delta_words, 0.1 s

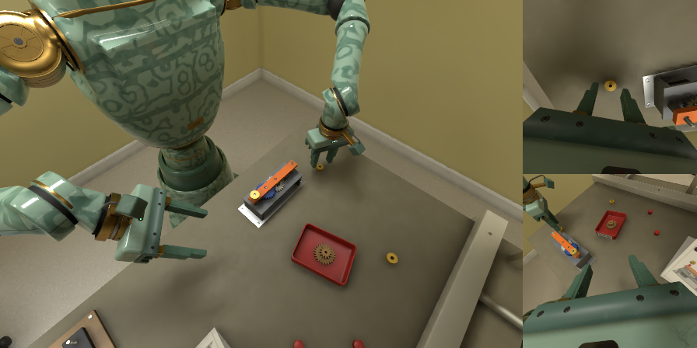R -113 412 161, 77 64 8, 11 0 -99, 66. L 176 547 433, 1 100 0, -94 1 -33, 41. Base. Camera 588, 0 82 58, 100 0 0

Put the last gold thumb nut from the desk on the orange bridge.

R right 0 L down 1 tipaway 0 close 5 B500500500
